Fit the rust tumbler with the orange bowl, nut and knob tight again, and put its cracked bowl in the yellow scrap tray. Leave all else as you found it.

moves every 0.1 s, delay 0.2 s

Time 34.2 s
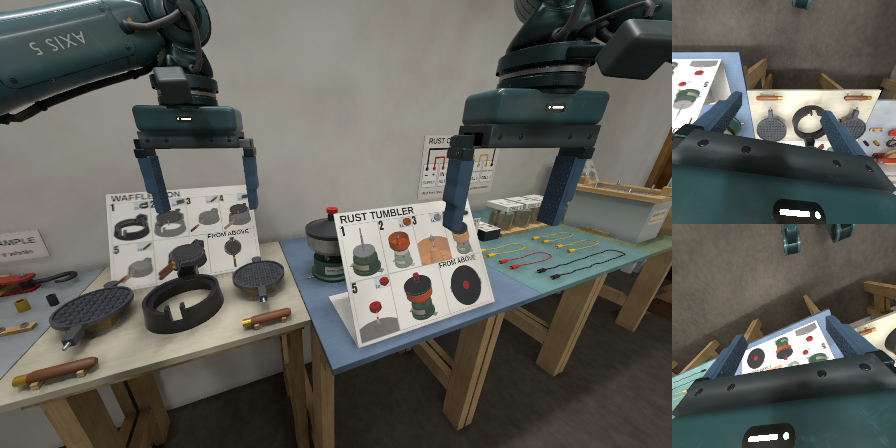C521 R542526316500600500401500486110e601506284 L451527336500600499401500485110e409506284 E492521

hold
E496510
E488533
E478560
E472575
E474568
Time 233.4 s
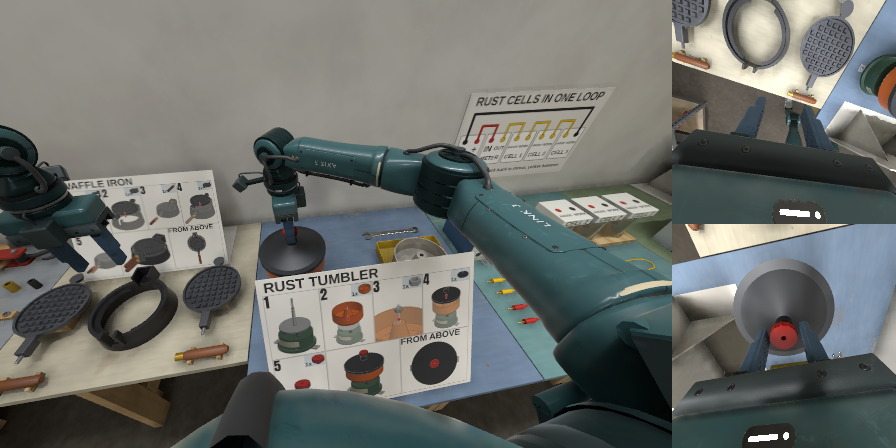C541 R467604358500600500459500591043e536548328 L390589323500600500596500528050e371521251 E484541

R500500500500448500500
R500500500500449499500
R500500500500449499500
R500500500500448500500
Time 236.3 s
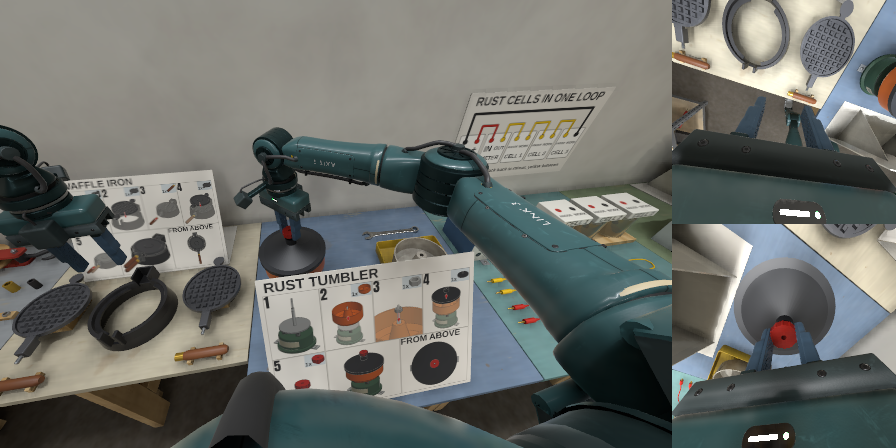C541 R468605358501600499432501574031e536549328 L390589323500600500596500528050e371522251 E484541

R499500500502552501500
R499500501502552501500
R499500501502552501500
R499500501502552501500
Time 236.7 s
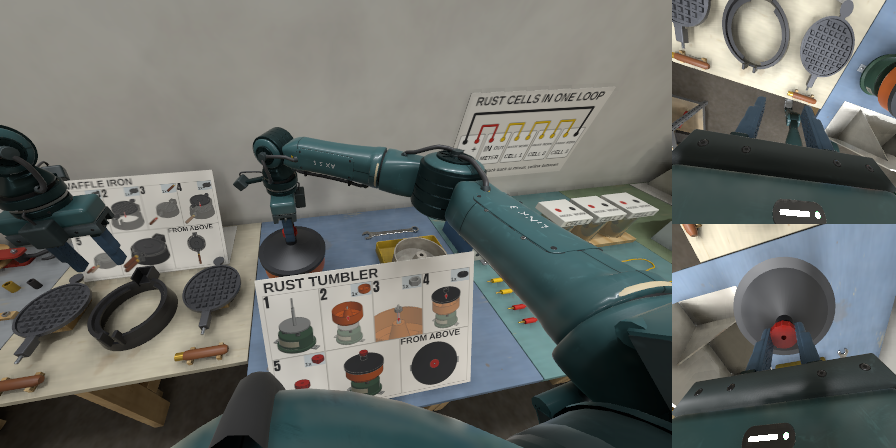C541 R468605358501600499514501599031e536550328 L390589323500600500596500528050e371521251 E484541

R499500501502552501500
R499500501502551500500
R499500501502552500500
R499500501502552500500
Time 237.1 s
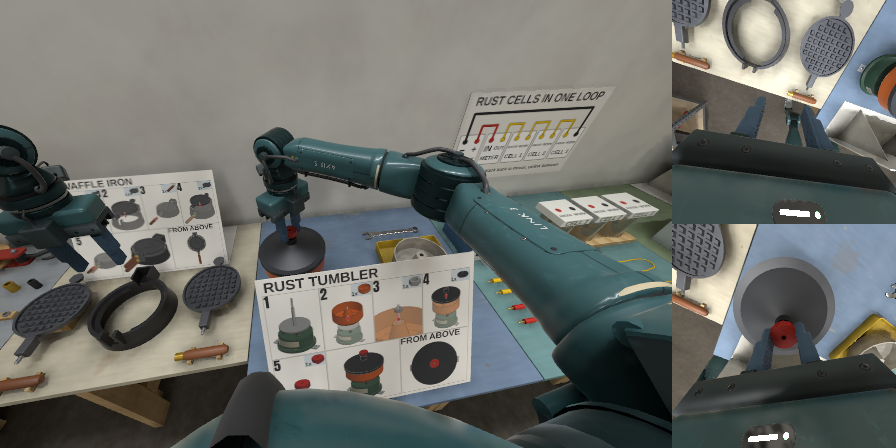C541 R467605358500600499573501568031e536551328 L390589323500600500596500528050e371521251 E484541

R500500501502551500500
R500500501502552500500
R500500501501552500500
R500500501501552500500
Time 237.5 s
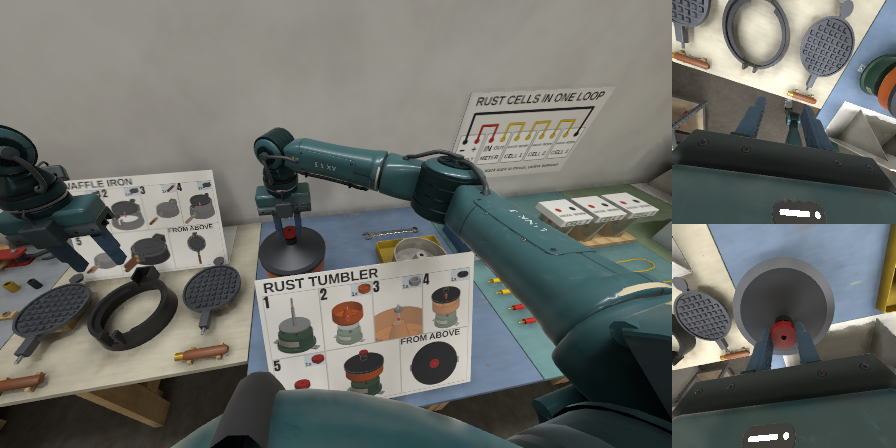C541 R467605358500600499600500496031e537552328 L390589323500600500596500528050e371521251 E484541

R500500501501552500500
R500500501501552500500
R500500501501552500500
R500500501501552500500
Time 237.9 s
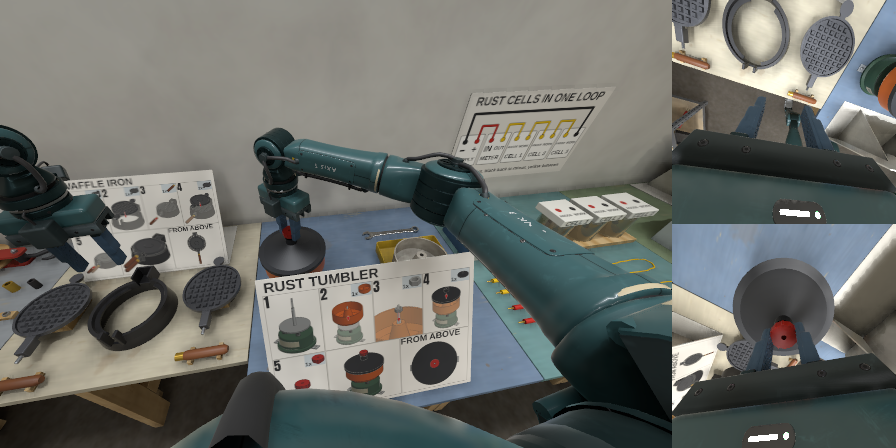C541 R467605358500600500560500420031e536553328 L390589323500600500596500528050e371521251 E484541

R501500501501544500500
R501500501501523500500
hold
R501500501501501500500
